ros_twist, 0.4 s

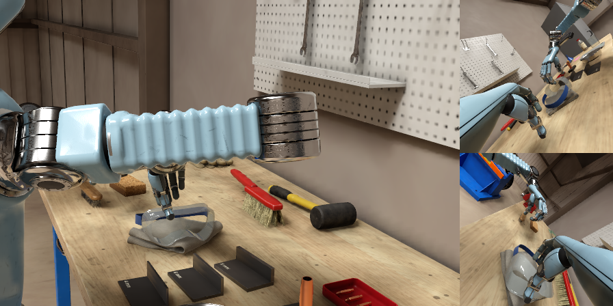R 455 -161 102, 12 -17 -98, 82 57 0, 76, tips 16 43 128, 25 135 127, 6 136 127, -11 136 122, -27 139 106. L 580 76 102, 1 -34 -94, -3 94 -35, 40, tips 16 -61 127, 25 -118 127, 6 -117 127, -12 -118 123, -27 -120 106. Camera -568 -681 498, 91 34 -24, 36 -93 2

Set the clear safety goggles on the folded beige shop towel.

right_twist: {linear: {x: -0.007, y: -0.024, z: 0.145}, angular: {x: 0.00, y: 0.00, z: 0.00}}
right_gripper: {position: 0.076}
right_thumb: {thumb_x: 0.000, thumb_y: 0.000, thumb_z: 0.000}
right_index: {index_x: 0.000, index_y: 0.000, index_z: 0.000}
right_middle: {middle_x: 0.000, middle_y: 0.000, middle_z: 0.000}
right_ring: {ring_x: 0.000, ring_y: 0.000, ring_z: 0.000}
right_little: {little_x: 0.000, little_y: 0.000, little_z: 0.000}
left_twist: {linear: {x: 0.000, y: 0.000, z: 0.000}, angular: {x: 0.00, y: 0.00, z: 0.00}}
left_gripper: {position: 0.040}
left_thumb: {thumb_x: 0.000, thumb_y: 0.000, thumb_z: 0.000}
left_index: {index_x: 0.000, index_y: 0.000, index_z: 0.000}
left_middle: {middle_x: 0.000, middle_y: 0.000, middle_z: 0.000}
left_ring: {ring_x: 0.000, ring_y: 0.000, ring_z: 0.000}
left_little: {little_x: 0.000, little_y: 0.000, little_z: 0.000}
